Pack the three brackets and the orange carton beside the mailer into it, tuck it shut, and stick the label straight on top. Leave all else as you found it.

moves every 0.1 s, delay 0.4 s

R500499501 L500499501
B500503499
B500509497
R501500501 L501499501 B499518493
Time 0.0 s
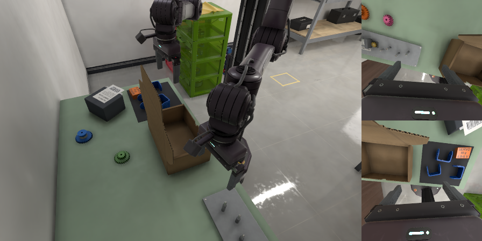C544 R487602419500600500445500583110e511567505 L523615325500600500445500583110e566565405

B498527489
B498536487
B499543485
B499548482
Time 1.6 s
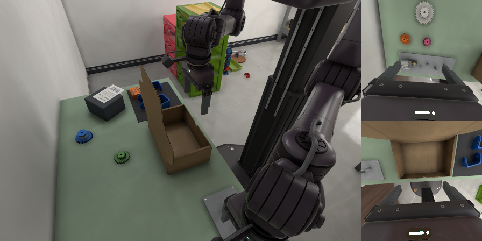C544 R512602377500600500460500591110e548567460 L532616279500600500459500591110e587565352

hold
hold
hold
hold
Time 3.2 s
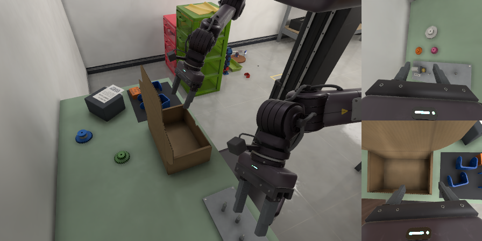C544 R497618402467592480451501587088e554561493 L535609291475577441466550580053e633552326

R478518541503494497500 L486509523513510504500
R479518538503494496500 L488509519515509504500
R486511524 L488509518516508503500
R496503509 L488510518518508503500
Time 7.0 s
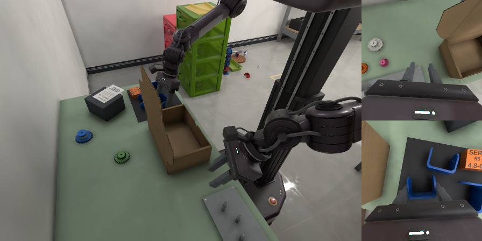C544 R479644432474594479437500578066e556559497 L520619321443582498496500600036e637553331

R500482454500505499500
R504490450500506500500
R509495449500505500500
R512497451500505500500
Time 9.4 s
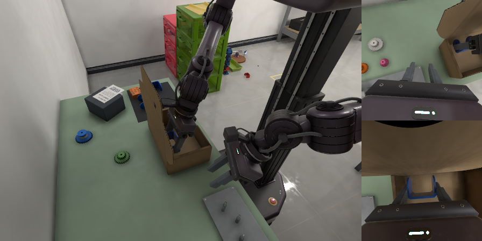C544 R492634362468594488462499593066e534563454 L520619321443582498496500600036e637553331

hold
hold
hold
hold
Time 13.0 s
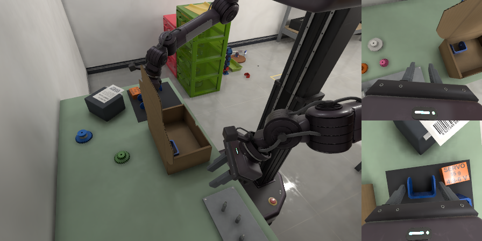C544 R458646433468594489466500594089e546563486 L520619321443582498496500600036e637553331

R500500500500500500460
hold
hold
R501499501500500500460
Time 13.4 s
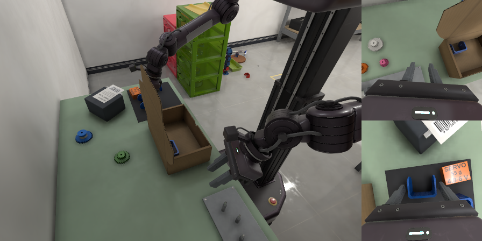C544 R459646433468594489466500594089e546563486 L520619321443582498496500600036e637553331

R501499501500500500490
R501499500500500500490
R501496500500500500490
R500477499
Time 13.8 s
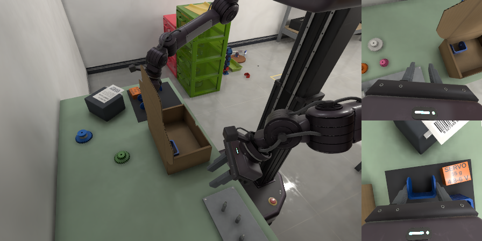C544 R459646433468594489466500594066e546563486 L520619321443582498496500600036e637553331

R502458497
R511455488
R522462476500499500500
R530473468
R535482463
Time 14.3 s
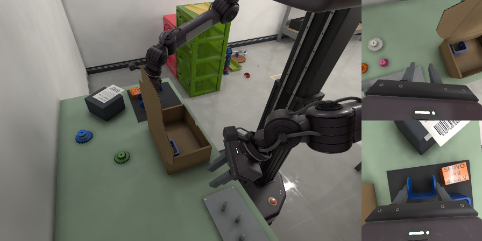C544 R459642433468594489466500594066e547563487 L520619321443582498496500600036e637553331

R534489459
R532493456500499500500
R531497454
R530500453499499500500
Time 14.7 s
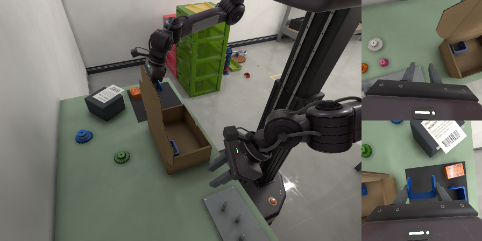C544 R467626424468594488465500594066e553564486 L520619321443582498496500600036e637553331

R530501453499499500500
R530500452
R530499452500499500500
R530501453
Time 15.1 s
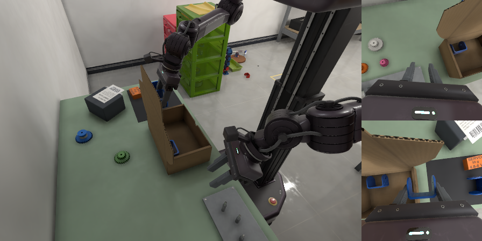C544 R481622404468594488465499594066e550564485 L520619321443582498496500600036e637553331

R527510455499499500500
R522517460499499500500
R513512477
R505503494
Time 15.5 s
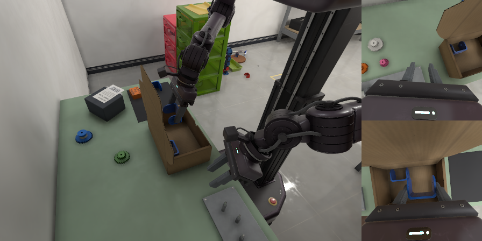C544 R495623383468594488464499593066e540564476 L520619321443582498496500600036e637553331

hold
hold
hold
hold
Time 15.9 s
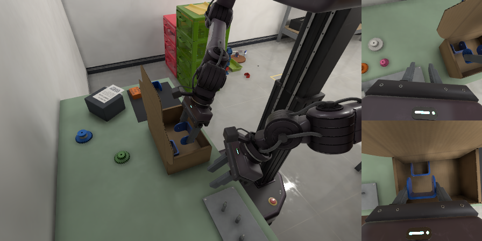C544 R504628367468594488463499593066e536564462 L520619321443582498496500600036e637553331

R501514501e497499497
R501529502500499500500
R500534502
R500531501
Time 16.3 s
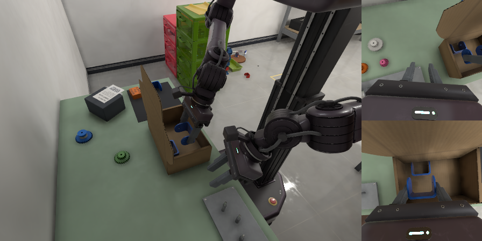C544 R504628367468594487463500593066e537564463 L520619321443582498496500600036e637553331

R498523500
R496514500500500500514
R498506500500500499512
hold
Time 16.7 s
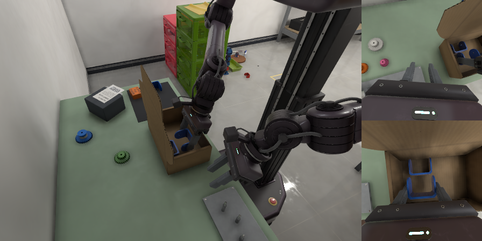C544 R504638367468594487462500593066e536564461 L520619321443582498496500600036e637553331

hold
R500495501
R501476501
R501455503
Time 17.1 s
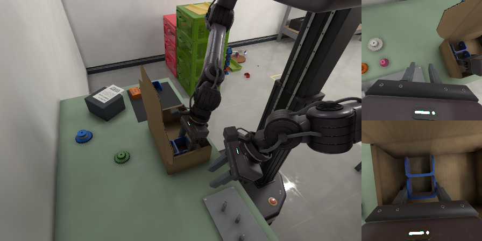C544 R503646367468594487462500593066e537564458 L520619321443582498496500600036e637553331

R496449510
R488455519500499500507
R479472532500498500500
R472490543
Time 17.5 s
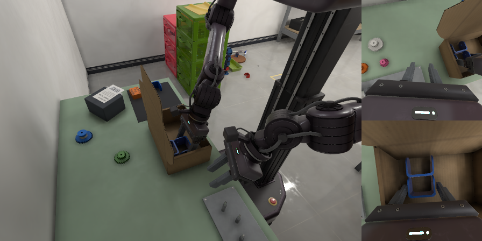C544 R503642367469594487462500593078e537564459 L520619321443582498496500600036e637553331

R470499549500498501500
R470500549500498501500
R470500548501498500500e515499520
R470499547e514499514
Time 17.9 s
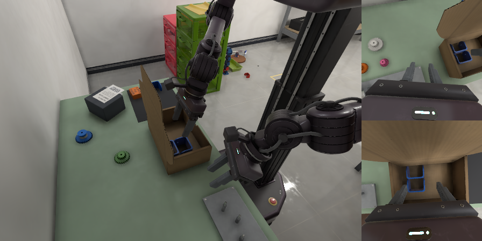C544 R498623374469594486461501592078e539564469 L520619321443582498496500600036e637553331

R470499548500499500500e515500510
R471500548500498500500
R471503547500498500500
R470507547500499500500
